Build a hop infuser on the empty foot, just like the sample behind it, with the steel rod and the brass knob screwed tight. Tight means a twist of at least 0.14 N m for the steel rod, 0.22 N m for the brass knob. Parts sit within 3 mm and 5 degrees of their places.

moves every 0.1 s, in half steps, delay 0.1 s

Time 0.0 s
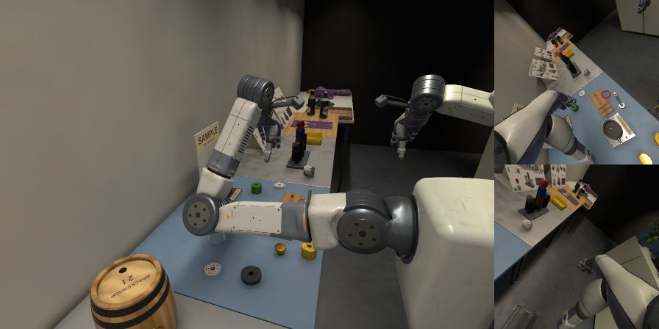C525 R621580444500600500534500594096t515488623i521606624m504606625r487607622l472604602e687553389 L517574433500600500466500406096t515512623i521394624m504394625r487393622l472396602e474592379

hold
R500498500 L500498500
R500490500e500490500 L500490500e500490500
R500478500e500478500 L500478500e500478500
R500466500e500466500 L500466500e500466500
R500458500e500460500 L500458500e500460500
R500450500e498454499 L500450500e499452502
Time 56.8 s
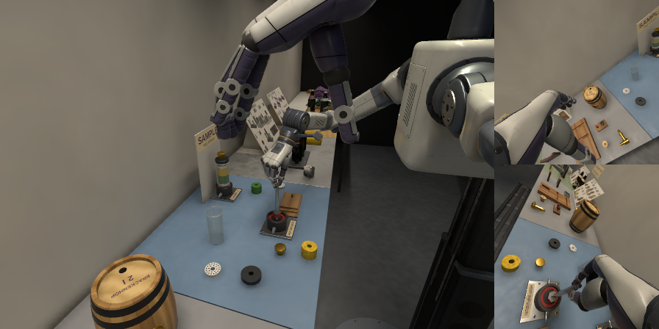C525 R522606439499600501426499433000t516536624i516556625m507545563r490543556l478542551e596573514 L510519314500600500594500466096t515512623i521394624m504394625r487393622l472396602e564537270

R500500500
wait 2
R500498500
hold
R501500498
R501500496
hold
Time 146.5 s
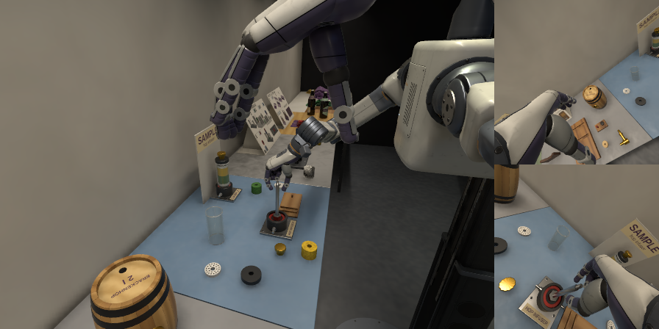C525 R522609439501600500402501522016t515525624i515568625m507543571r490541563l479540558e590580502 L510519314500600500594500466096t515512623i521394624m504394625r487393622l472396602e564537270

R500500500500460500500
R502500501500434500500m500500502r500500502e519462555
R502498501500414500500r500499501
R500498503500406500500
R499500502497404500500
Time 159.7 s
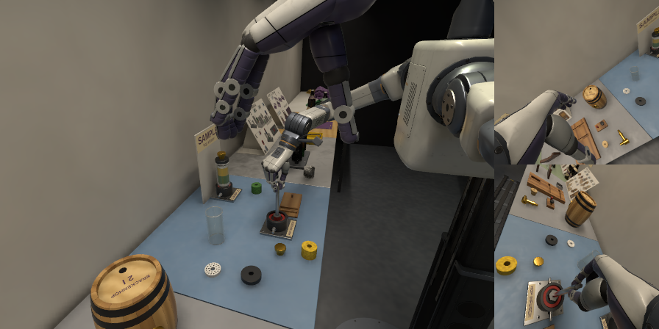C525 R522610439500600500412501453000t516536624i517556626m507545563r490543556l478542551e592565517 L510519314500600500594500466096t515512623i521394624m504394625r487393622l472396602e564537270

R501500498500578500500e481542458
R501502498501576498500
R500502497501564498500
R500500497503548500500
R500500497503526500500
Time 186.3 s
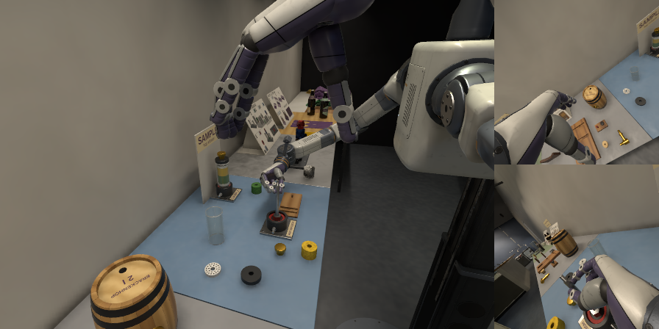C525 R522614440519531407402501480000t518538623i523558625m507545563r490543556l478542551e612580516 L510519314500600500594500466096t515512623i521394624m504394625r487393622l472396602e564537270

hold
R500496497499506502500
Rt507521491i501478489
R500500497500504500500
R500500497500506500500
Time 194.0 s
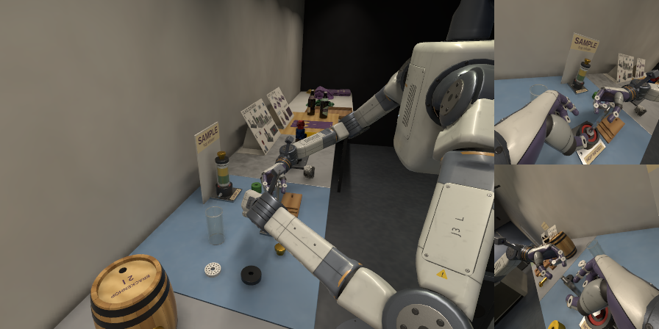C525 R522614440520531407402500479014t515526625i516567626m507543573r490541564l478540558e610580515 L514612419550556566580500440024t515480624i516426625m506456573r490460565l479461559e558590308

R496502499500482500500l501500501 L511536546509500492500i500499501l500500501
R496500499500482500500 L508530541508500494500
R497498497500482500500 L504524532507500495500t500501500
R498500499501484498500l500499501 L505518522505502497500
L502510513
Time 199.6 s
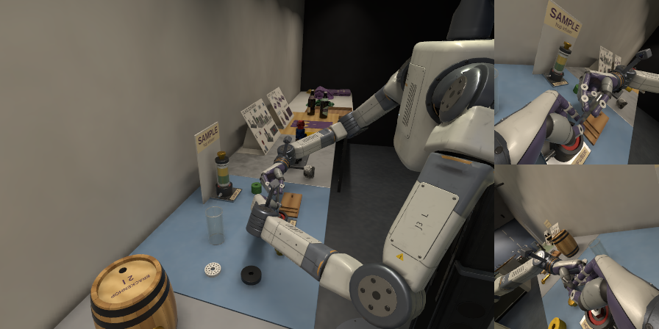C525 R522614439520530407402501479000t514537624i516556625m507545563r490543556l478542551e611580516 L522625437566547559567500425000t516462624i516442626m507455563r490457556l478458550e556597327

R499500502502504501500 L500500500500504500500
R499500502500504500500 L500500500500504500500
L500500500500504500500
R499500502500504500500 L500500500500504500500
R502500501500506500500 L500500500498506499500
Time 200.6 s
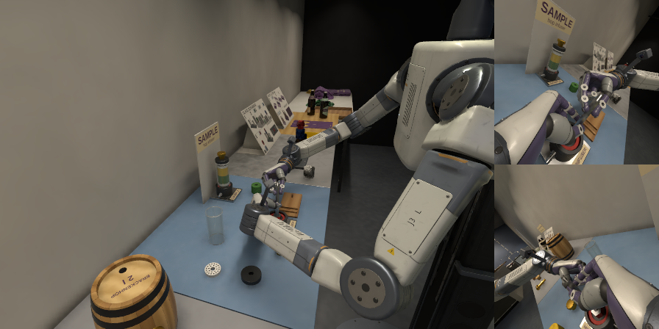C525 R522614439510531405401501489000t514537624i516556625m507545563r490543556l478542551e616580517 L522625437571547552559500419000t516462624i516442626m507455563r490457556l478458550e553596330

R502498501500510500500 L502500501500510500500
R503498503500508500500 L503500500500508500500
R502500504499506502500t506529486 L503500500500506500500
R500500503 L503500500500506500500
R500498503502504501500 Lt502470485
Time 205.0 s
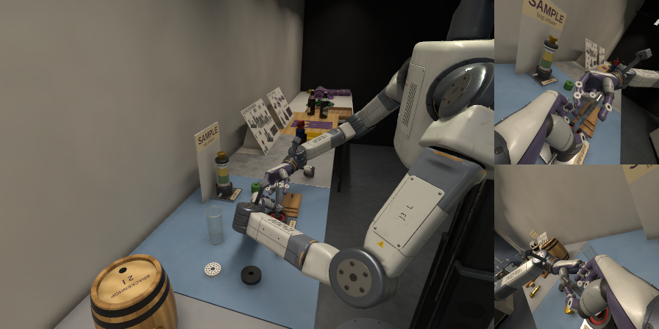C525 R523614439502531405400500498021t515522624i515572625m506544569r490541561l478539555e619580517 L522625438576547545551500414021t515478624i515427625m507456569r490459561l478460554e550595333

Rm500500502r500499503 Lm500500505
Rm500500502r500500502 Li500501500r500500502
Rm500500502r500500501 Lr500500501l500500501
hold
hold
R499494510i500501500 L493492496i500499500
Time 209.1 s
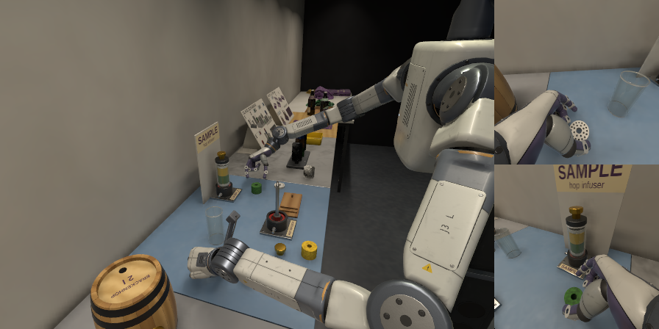C525 R506632505492580440401500513041t515508625i515585625m506544574r490540566l478539559e611565526 L469640389511580559598500482039t515490624i515416626m507456574r490460566l479461559e554588309

L500512500t500495500i500505500m500500499r500500499
L498512499t500502500i500498500m500500501r500500501
L498512499
L501512498
L503512500
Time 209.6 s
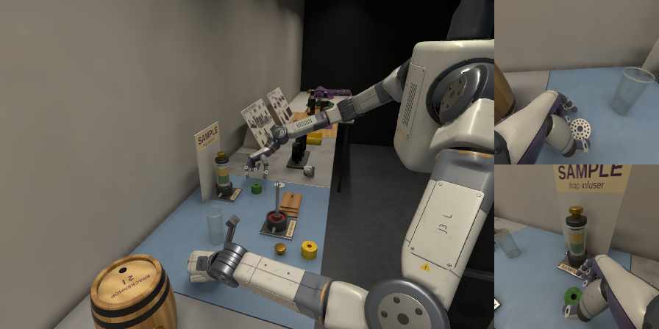C525 R506632505492580440401500513041t515508625i515585625m506544574r490540566l478539559e611565526 L469644389511580559598500482039t515490624i515416625m506456575r490460566l479460560e554588310

L501514498
L500514500
L500512500
L500508500
L500506497
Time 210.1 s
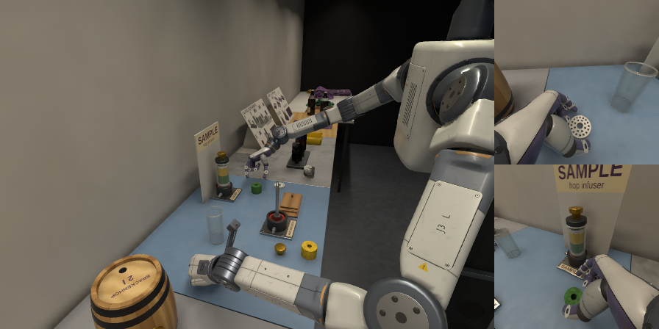C525 R506632505492580440401500514041t515508625i515585625m506544574r490540566l478539559e611565526 L469647389511580559598500482039t515490624i515416625m506456575r490460566l479460560e554589311

L498504499
hold
L500502500
L500504500
L500504500
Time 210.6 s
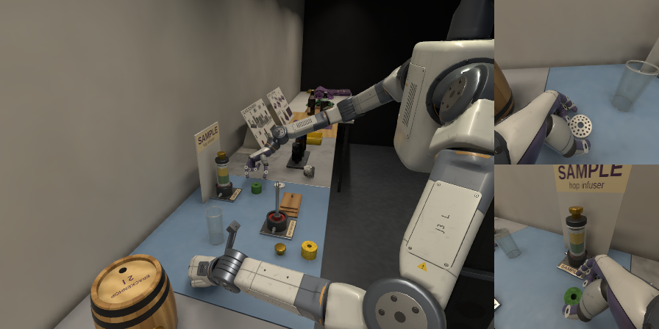C525 R506632505492580440401500513041t515508625i515585625m506544574r490540566l478539559e611565526 L469648389511580559598500482039t515490624i515416625m506456575r490460566l479460560e554589311

hold
hold
L499502502
L499504502
L499504502
hold
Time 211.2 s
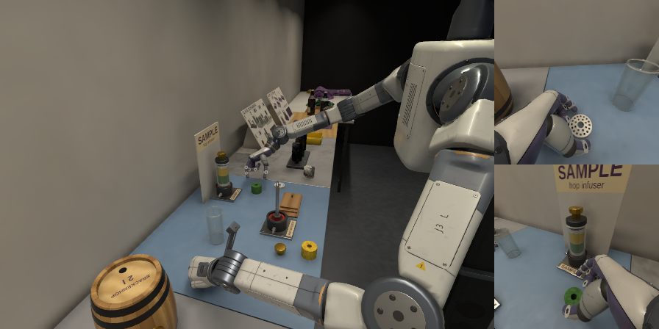C525 R506632505492580440401500513041t515508625i515585625m506544574r490540566l478539559e611565526 L469648389511580559598500482040t515491624i515416625m506456575r490460566l479460560e554589312

L502502501
hold
L503504500
hold
L500500500
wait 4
Lt499501500
Lt499499500i500501500
L503500500t499494500i500506500m500500498r500500499l500500499
L506502500t500492500i500508500m500500497r500500497l500500497
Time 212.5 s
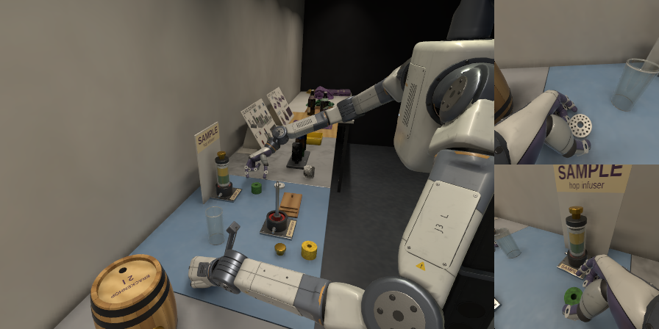C525 R506632505492580440401500513041t515508625i515585625m506544574r490540566l478539559e611565526 L469648389511580559598500482039t515491624i515416625m506456575r490460566l479460560e554589312

Lt500490499i500509499m500500497l501500497
Lt500489499i501509499m500500497r500500497
Lt500489499i501509499m500500497r500500497l501499498
L499500502i501509499m500500497l500500498
Lt499490499m500500497r500500497l500500498
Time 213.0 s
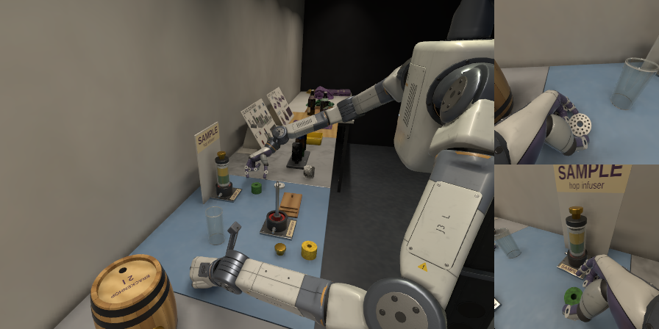C525 R506632505492580440401500513041t515508625i515585625m506544574r490540566l478539559e611565526 L470648389511580559598500482028t516483624i515424625m506456570r490460562l479460556e554589311

Lt499489498i500509499m500500497r500500497l500500498
Li501509499m500500497l500499498
Li501510499m500500497r500499497l500499498
hold
L500498500t500490499m500499498l500499498
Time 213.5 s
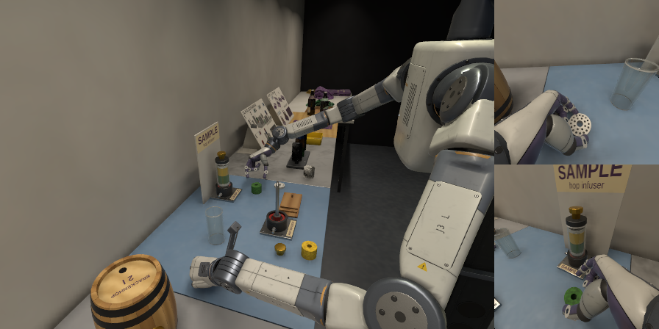C525 R506632505492580440401500513041t515508625i515585625m506544574r490540566l478539559e611565526 L470648389511580559598500482027t516482624i515424625m506456565r490459557l479459552e554590311

L501494498
L500486497m500499498r499499499
L498478499
L500472500
L503468503t501490498r500498499
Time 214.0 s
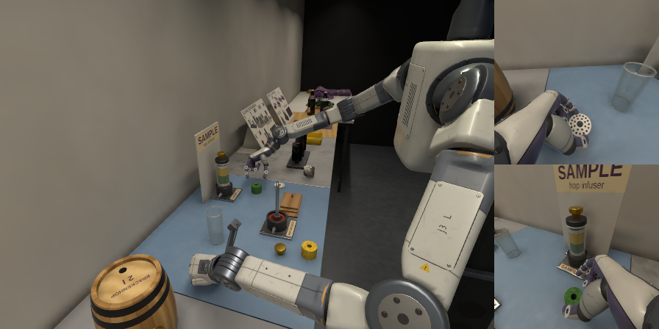C525 R506632505492580440401500513041t515508625i515585625m506544574r490540566l478539559e611565526 L470644389511580559598500482028t515482624i515424625m506455562r490458556l478458551e554589310

L505474504
L503486503
hold
hold
hold
L501492498500502500500
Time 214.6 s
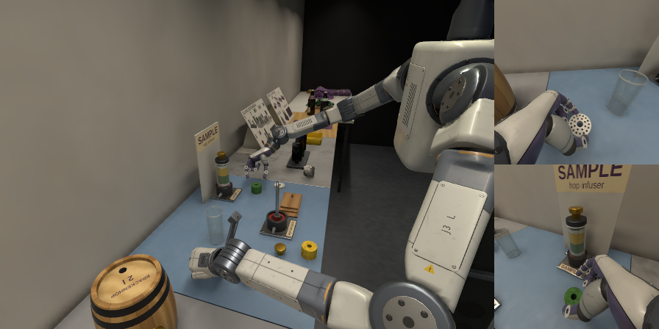C525 R506632505492580440401500513041t515508625i515585625m506544574r490540566l478539559e611565526 L470641390511580559598500482028t516482624i515424625m506455562r490457556l478458551e555588309

L504482498
L507472501500504500500
L510468503
L513460503500504500500
L516454503501506498500
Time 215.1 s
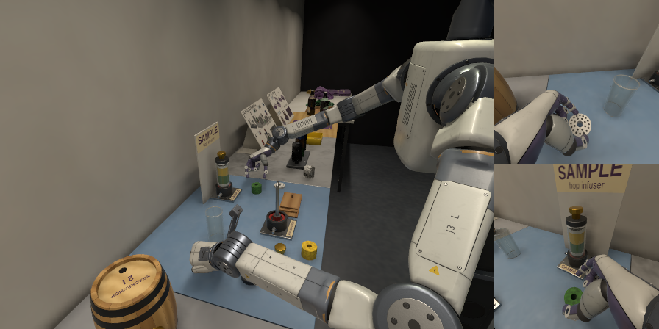C525 R506632505492580440401500513041t515508625i515585625m506544574r490540566l478539559e611565526 L472634390513580558598500479028t516482624i515424625m506455562r490457556l478458551e555586306

L516450506501508498500
L516450509500506500500
L519450508500506500500
L523452509500508500500
L525454514500510500500
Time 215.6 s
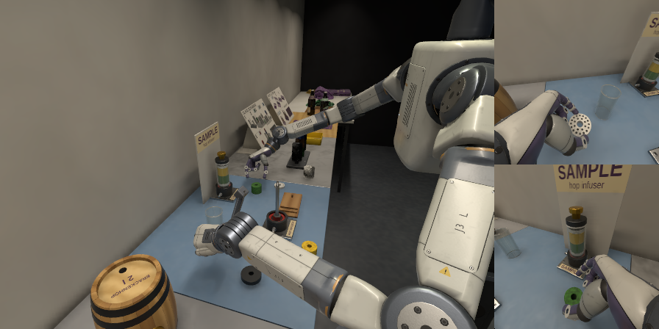C525 R506632505492580440401500513041t515508625i515585625m506544574r490540566l478539559e611565526 L477621392516580558596500473028t516482624i515424625m506455562r490457556l478458551e554582301

L527454518500512500500
L530458523501512498500
L532458524501512498500
L536456528500512500500
L539456531500512500500
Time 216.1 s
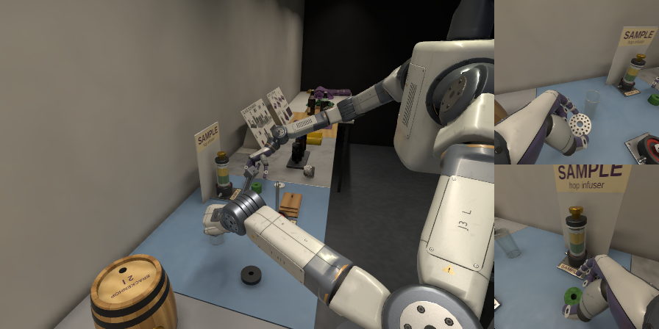C525 R506632505492580440401500513041t515508625i515585625m506544574r490540566l478539559e611565526 L486610397522580556593500464028t516482624i515424625m506455562r490457556l478458551e552580299

L541460535500512500500
L538464535500512500500
L537468537501512498500t502490499
L538472535501512498500
L540476537500512500500
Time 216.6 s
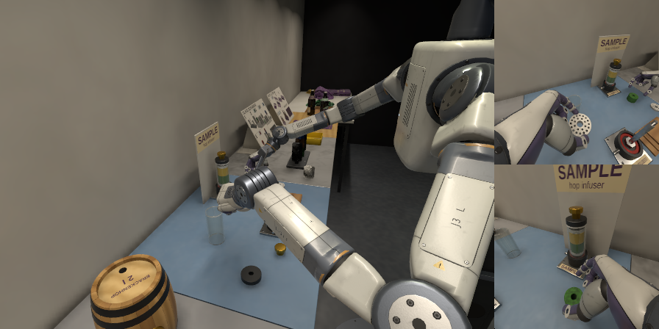C525 R506632505492580440401500513041t515508625i515585625m506544574r490540566l478539559e611565526 L496601407528580554589500454028t517483624i515425625m506455562r490457556l478458551e550580302

L538478535500512500500
L539482538500512500500
L537490540500512500500
L539494541500512500500
L537496542501512498500
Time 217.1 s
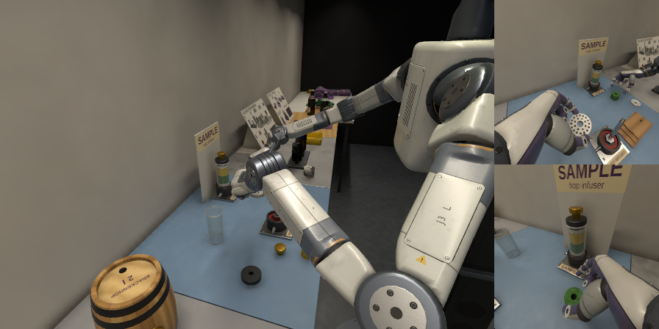C525 R506632505492580440401500513041t515508625i515585625m506544574r490540566l478539559e611565526 L506597416533580550583500445028t517483624i515425625m506455562r490457556l478458551e547582308

L537498542500512500500
L538498545500514500500
L536498547500514500500
L532498548500512500500
L528498545500510500500
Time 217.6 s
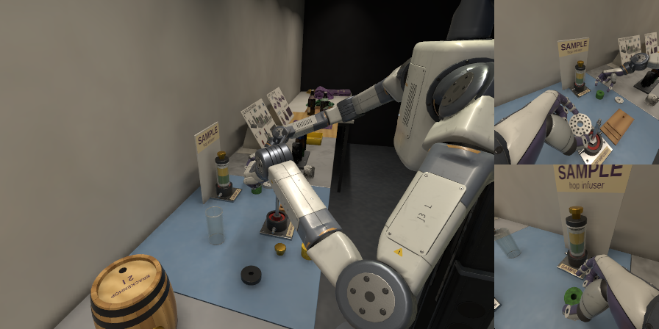C525 R506632505492580440401500513041t515508625i515585625m506544574r490540566l478539559e611565526 L515596428539580546577500436028t517483624i515425625m506455562r490457556l478458551e544586317

L524498539500510500500t499490499
L521500534500508500500
L517506530500506500500
L512508523
L510508516
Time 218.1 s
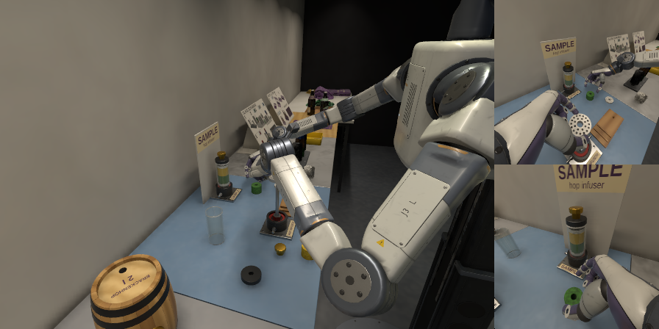C525 R506632505492580440401500513041t515508625i515585625m506544574r490540566l478539559e611565526 L520597437542580543572500431028t516483625i515425625m506455562r490457556l478458551e543588325

L508504509
hold
hold
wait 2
L500502500
L500506500
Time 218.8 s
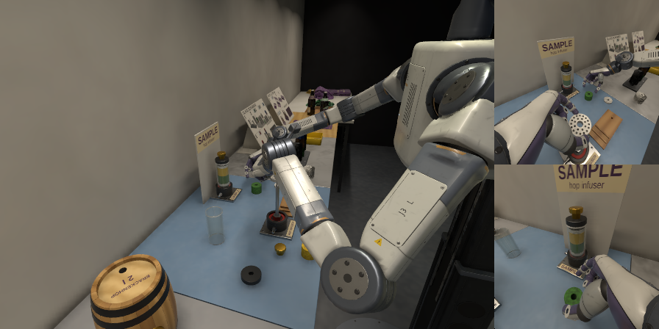C525 R506632505492580440401500513041t515508625i515585625m506544574r490540566l478539559e611565526 L521598438542580543572500431028t516483625i515425625m506455562r490457556l478458551e543589325

L498510499
L498512499
L498512499
L500510500
L500510500
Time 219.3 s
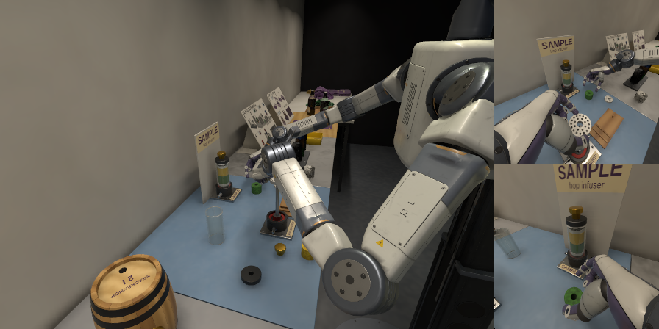C525 R506632505492580440401500513041t515508625i515585625m506544574r490540566l478539559e611565526 L521600438542580543572500431028t516483625i515425625m506455562r490457556l478458551e544589325

L500510500
L500510500
L500508500
L500508500t502490498
L500508503
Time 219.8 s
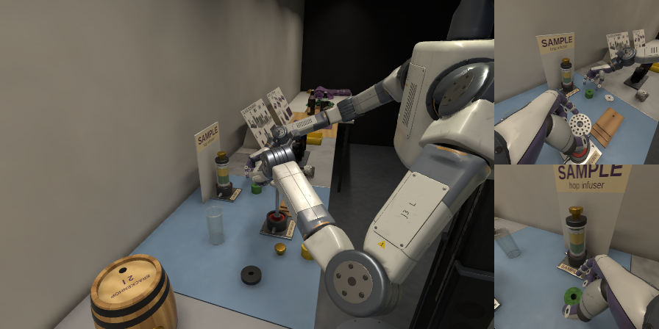C525 R506632505492580440401500513041t515508625i515585625m506544574r490540566l478539559e611565526 L521603438542580543572500431028t516483625i515425625m506455562r490457556l478458551e545590325

L500508503
hold
L500504500
L501506498t499490499
L501508498
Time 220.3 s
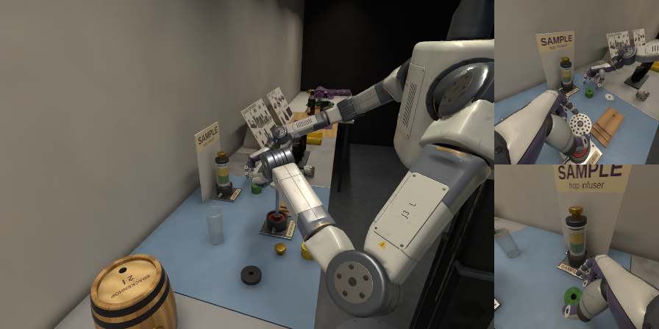C525 R506632505492580440401500513041t515508625i515585625m506544574r490540566l478539559e611565526 L521604438542580543572500431028t517483624i515425625m506455562r490457556l478458551e545590325

L498508499
L498508499
L500506500
L500506500
L500506500
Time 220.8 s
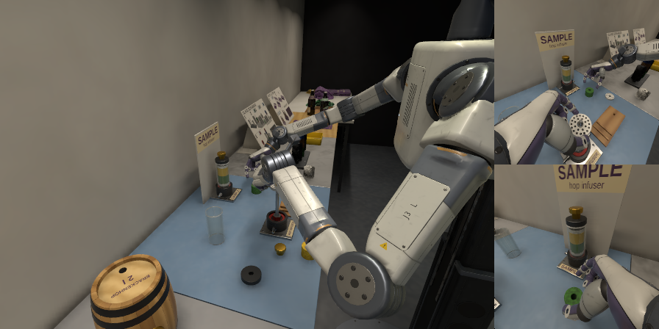C525 R506632505492580440401500514041t515508625i515585625m506544574r490540566l478539559e611565526 L521606438542580543572500431028t516483625i515425625m506455562r490457556l478458551e546590325

L500508500
L500508500
L500508500
L500508500
L500508500
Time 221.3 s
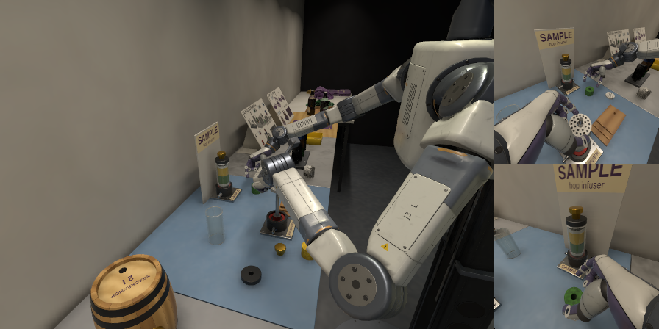C525 R506632505492580440401500513041t515508625i515585625m506544574r490540566l478539559e611565526 L521608438542580543572500431028t516483625i515425625m506455562r490457556l478458551e547591324

L500508500
L501506498
hold
hold
hold
L500502500
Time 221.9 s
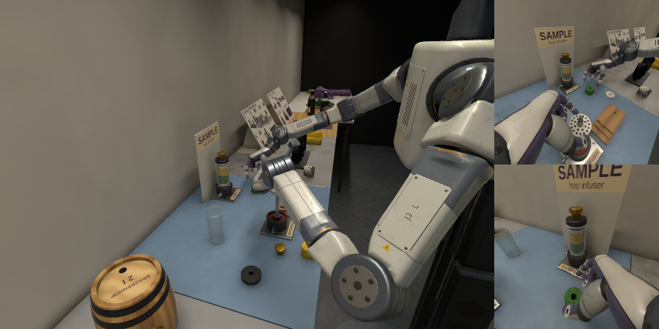C525 R506632505492580440401500513041t515508625i515585625m506544574r490540566l478539559e611565526 L522609438542580543572500431028t516483625i515425625m506455562r490457556l478458551e547591324

L499508502
L499512502
L500512500
L500512500
L500512500
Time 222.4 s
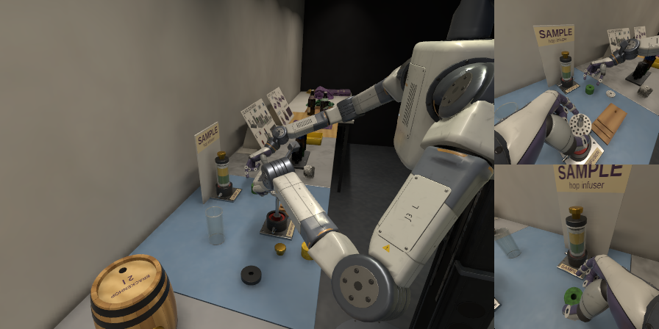C525 R506632505492580440401500513041t515508625i515585625m506544574r490540566l478539559e611565526 L521611438542580543572500431028t516483625i515425625m506455562r490457556l478458551e548592324

L500512500
L500512500
L497512500
L497512500
L500512500
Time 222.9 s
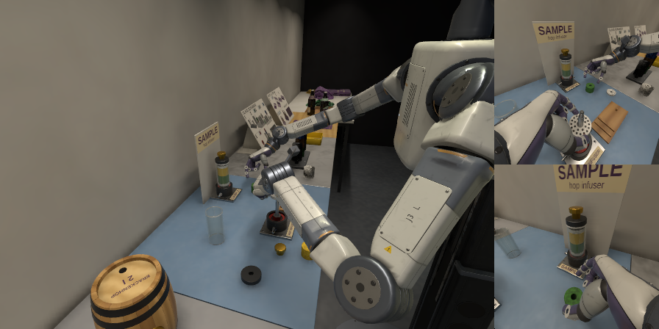C525 R506632505492580440401500513041t515508625i515585625m506544574r490540566l478539559e611565526 L521615438542580543572500431028t516483625i515425625m506455562r490457556l478458551e549592324

L501512498
L501512498
L502512501
L502512501
L500512500
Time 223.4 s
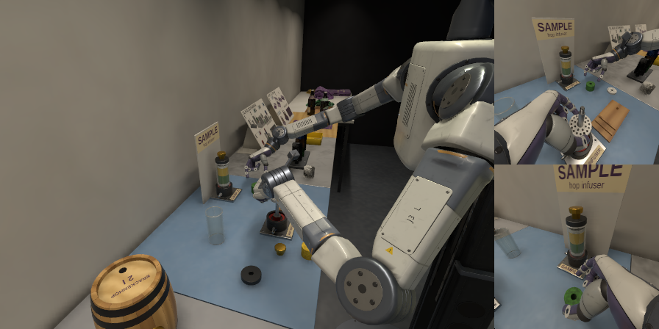C525 R506632505492580440401500513041t515508625i515585625m506544574r490540566l478539559e611565526 L522618438542580543572500431028t516483625i515425625m506455562r490457556l478458551e550593324

L499512502
L499512502
L499512502t501489498
L500512500
L500512500
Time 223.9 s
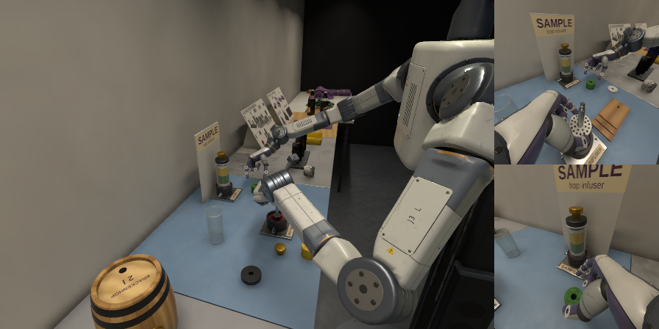C525 R506632505492580440401500513041t515508625i515585625m506544574r490540566l478539559e611565526 L521621438542580543572500431028t516483624i515425625m506455562r490457556l478458551e551593324

L500512500
L498512499
L498512499
L498512499
L500512500
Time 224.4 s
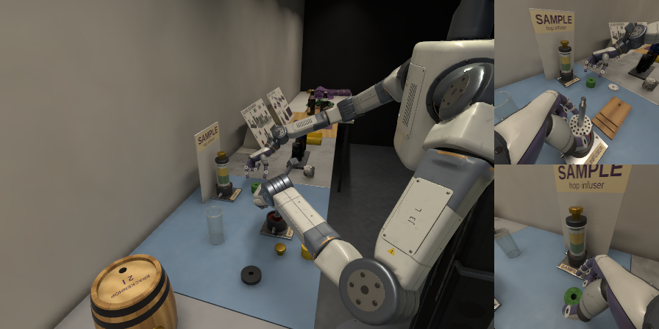C525 R506632505492580440401500513041t515508625i515585625m506544574r490540566l478539559e611565526 L521624438542580543572500431028t516483624i515425625m506455562r490457556l478458551e552594324

L500512500
L502512501
L502512501
L500510500
L498512499
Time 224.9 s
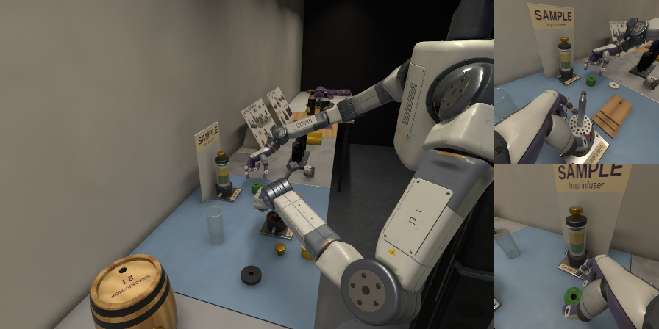C525 R506632505492580440401500513041t515508625i515585625m506544574r490540566l478539559e611565526 L522627438542580543572500431028t516483624i515425625m506455562r490457556l478458551e552594324

L500512500
L500514500
L499512502
L499512502
L502510501
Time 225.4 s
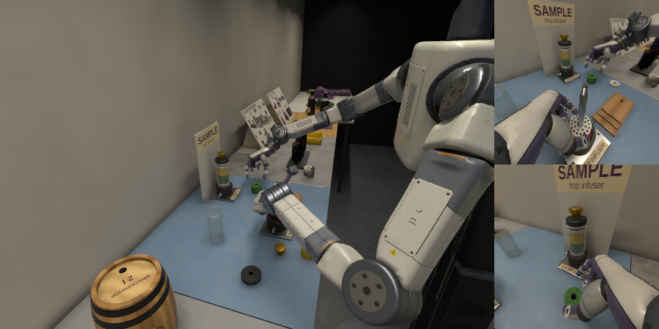C525 R506632505492580440401500513041t515508625i515585625m506544574r490540566l478539559e611565526 L521630438542580543572500431028t516483624i515425625m507455562r490457556l478458551e553595325

L500510500
L500500500t499490499i500509499
Lt497503501i499499500m500502512r500503510l501503509
hold
Lt497508501i500498500
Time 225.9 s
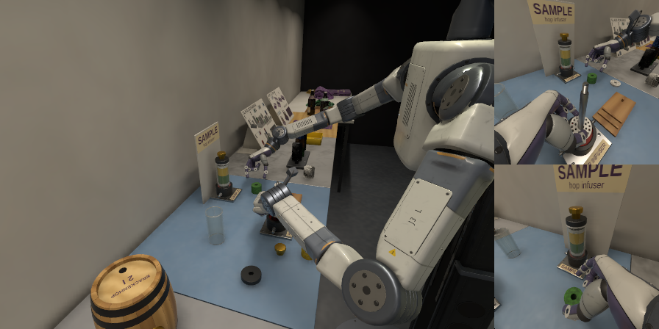C525 R506632505492580440401500514041t515508625i515585625m506544574r490540566l478539559e611565526 L521631438542580544573500431018t516475624i515427625m507457569r490459561l479461555e553595325

Lm500500502l500500502
Lt500501500m500499501r500500501
Lt501501500i501499500
Lt501510500i501488500
Li500489500
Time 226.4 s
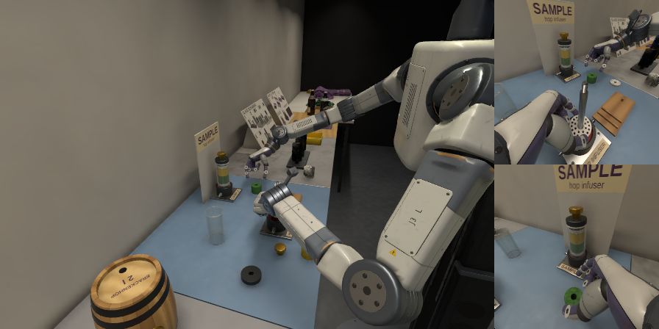C525 R506632505492580440401500513041t515508625i515585625m506544574r490540566l478539559e611565526 L521631438542580543572500431026t515482624i515425625m507456574r490460566l479461560e553595325

Li500493500
hold
hold
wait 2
L491496495
L481492489
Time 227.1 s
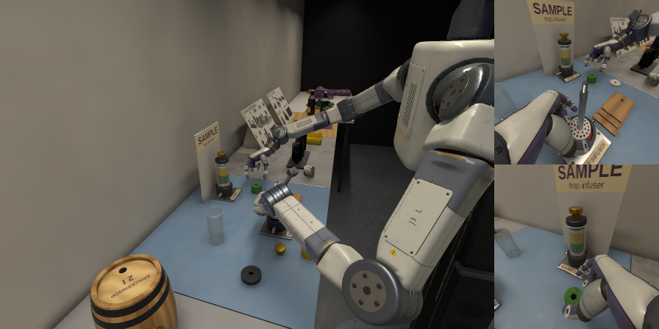C525 R506632505492580440401500513041t515508625i515585625m506544574r490540566l478539559e611565526 L521631438542580543572500431040t515491625i515415625m507456575r490460566l479461560e553595325

L471488478
L468486470i500499500
L470488464
L480490459
L498492453500496500500
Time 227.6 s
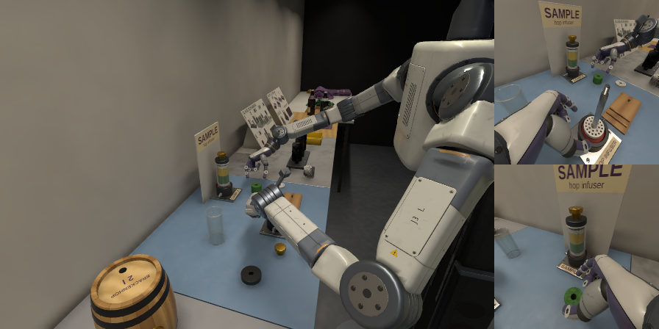C525 R506632505492580440401500513041t515508625i515585625m506544574r490540566l478539559e611565526 L514628430542580543573500431041t515491624i515415625m507456575r490460566l479461560e550591319

L512494449500492500500
R501504498 L525496445500490500500
R501508498 L534498445500490500500
R501514498 L538500449500492500500
R501518498 L542502454500492500500
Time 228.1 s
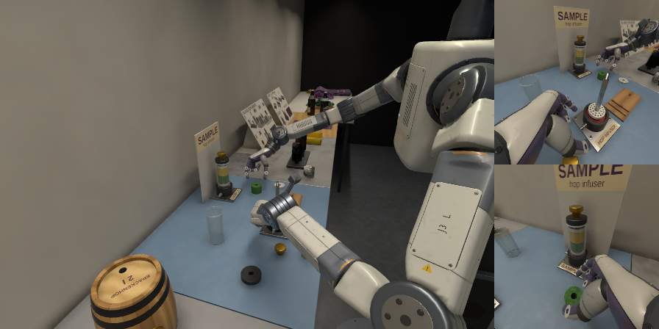C525 R506633505492580440401500514041t515508625i515585625m506544574r490540566l478539559e610566525 L520627416538580546578500437041t515491624i515415625m507456575r490460566l479461560e559588305

R501520496 L545504462500492500500
R501520496 L551506465500492500500
R500520500 L551506468501494498500
R500520503i500498500 L551506468501494498500
R499520502i500499500 L549508473500494500500
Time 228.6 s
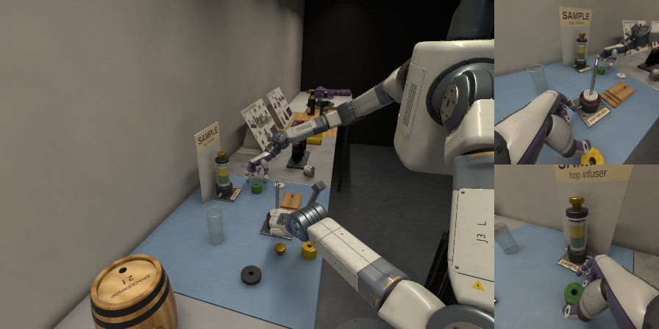C525 R506638504492579440401500513041t515508625i515585625m506544574r490540566l478539559e609569523 L533628407535580549582500442041t515491624i515415625m507456575r490460566l479461560e571585294

R500520500i500499500 L549514476500494500500
R500520500t500501500i500501500 L541518483500494500500
R500520503 L532520488500494500500
R500518500 L521522494
R500512500 L515522497500498500500
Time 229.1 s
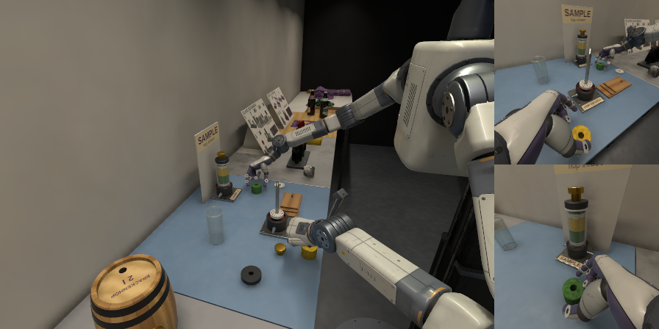C525 R506643504492579440401500513040t515509625i515585625m506544574r490540566l478539559e608572520 L542632403532580551585501447041t515491624i515415625m507456575r490460566l479461560e582585291

R500506500 L508516499
R500502500
hold
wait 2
Rt500511500i500489500
hold
